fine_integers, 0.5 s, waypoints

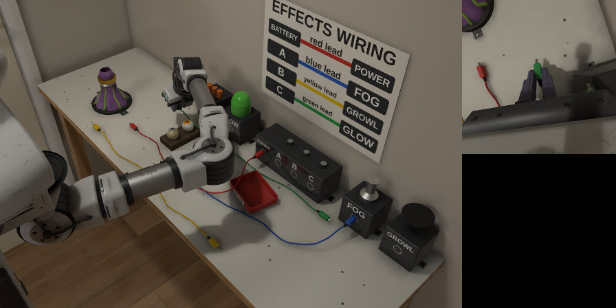R 773 326 54, 6 50 -87, 99 -12 0, 12. Base. Camera 130 -705 923, 48 57 -67, 76 -65 -1
77268,32588,5393,-20519,-18181,-5497,1173,0,0,0

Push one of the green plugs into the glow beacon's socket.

74952,25021,12065,-25851,-11827,-6883,0,-3,3,1
